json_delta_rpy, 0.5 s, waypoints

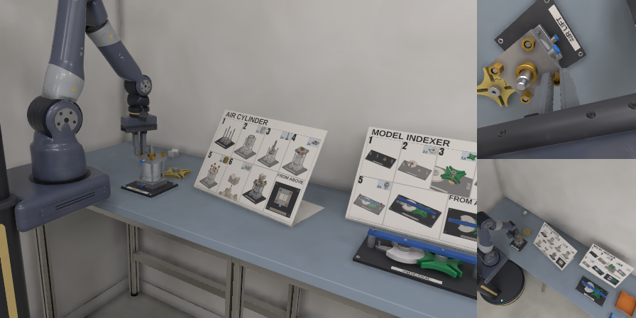R 338 -41 132, -1 0 -100, -94 33 1, 12. Base. Camera -620 -979 523, 83 47 -30, 51 -86 5

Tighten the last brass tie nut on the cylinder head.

{"arm": {"position": {"x": 1.6, "y": 0.2, "z": 0.2}, "rotation": {"roll": -0.2, "pitch": -0.3, "yaw": -62.1}, "grip": 0.00}, "base": {"forward": 0.1, "left": 0.4, "turn_left": 0.0}}
